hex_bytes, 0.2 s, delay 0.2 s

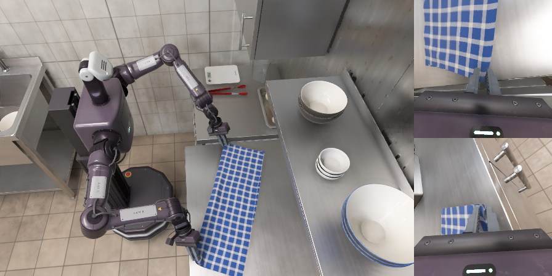R -68 1291 309, 34 70 -63, -80 56 19, 13. L 76 1292 901, 36 86 -36, -87 45 20, 13. Camera 2172, -1 81 59, 100 2 0

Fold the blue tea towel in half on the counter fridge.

7FE7FD7FA800800800D3D800800800800800800D3E
